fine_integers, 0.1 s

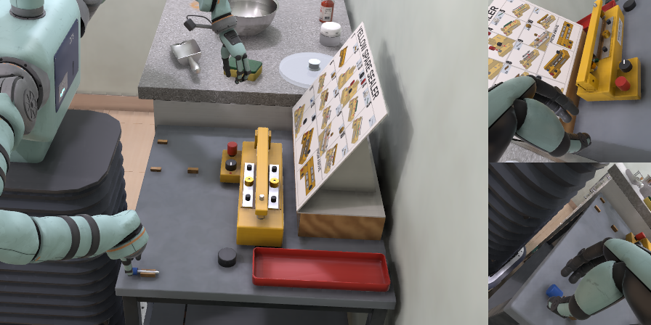R 265 -280 831, 0 1 -100, -1 100 1, 29, tips 13 19 104, 18 60 105, 3 61 105. L 444 234 988, 0 0 -100, -71 71 0, 25, tips 13 -20 104, 18 -58 105, 4 -58 105. Base. Camera 491 -1170 1769, -1 80 -60, 100 4 4
26547,-28030,83098,126,-31404,-124,2898,1304,1894,10449,1785,5988,10533,309,6116,10511,44384,23386,98793,-11992,29031,42,2486,1275,-2043,10438,1788,-5802,10519,376,-5777,10479,0,0,0

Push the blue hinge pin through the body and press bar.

26644,-28057,81962,130,-31439,7,2308,1304,2394,10349,1785,5588,10433,308,5970,10510,44414,23370,98783,-11994,29036,24,2450,1285,-2032,10437,1785,-5808,10517,379,-5783,10475,0,0,1
